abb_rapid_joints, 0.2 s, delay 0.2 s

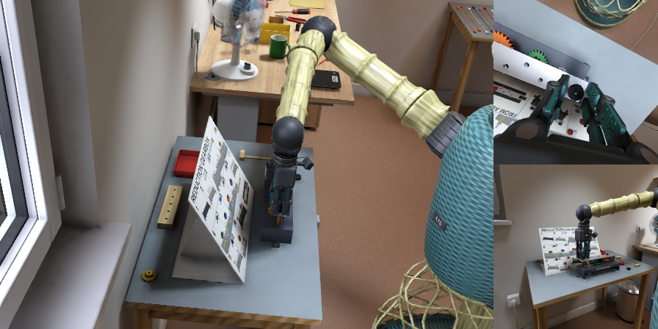R joints 121 49 63 124 -74 -77 -104, 595 -172 127, 0 0 -100, 14 99 0, 33. Torso joints 454. Camera 1021 1069 1123, -21 -81 -55, -98 21 7
MoveAbsJ [121.5,49.4,62.5,124.3,-74.5,-76.8,-103.6], vmax, fine, tool0;
g_MoveTo 33.3;
Set_torso [453.9];

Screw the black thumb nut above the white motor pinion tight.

MoveAbsJ [120.1,49.8,64.3,124.3,-75.0,-78.1,-131.5], vmax, fine, tool0;
